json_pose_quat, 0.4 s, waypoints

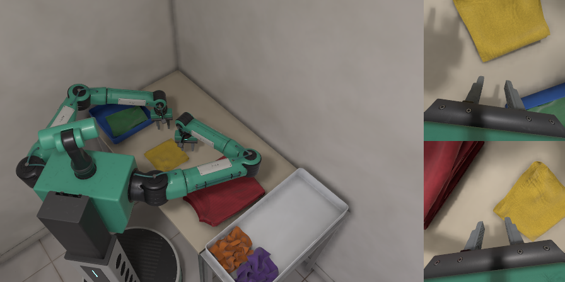R 469 -286 100, 0 0 -100, -10 99 0, 42. L 600 -128 92, -1 0 -100, -24 97 0, 42. Base. Camera -576 -570 1543, 61 9 -79, 15 -99 0
{"right": {"position": [0.469, -0.286, 0.100], "rotation": [0.002, 0.051, -0.999, 0.001], "gripper": 0.042}, "left": {"position": [0.600, -0.128, 0.092], "rotation": [0.003, 0.119, -0.993, -0.001], "gripper": 0.042}, "base": [0.000, 0.000, 0.000]}

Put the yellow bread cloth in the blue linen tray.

{"right": {"position": [0.474, -0.270, 0.073], "rotation": [-0.002, 0.276, -0.961, 0.001]}, "left": {"position": [0.588, -0.156, 0.068], "rotation": [0.002, 0.356, -0.935, 0.001]}, "base": [0.000, 0.000, 0.001]}
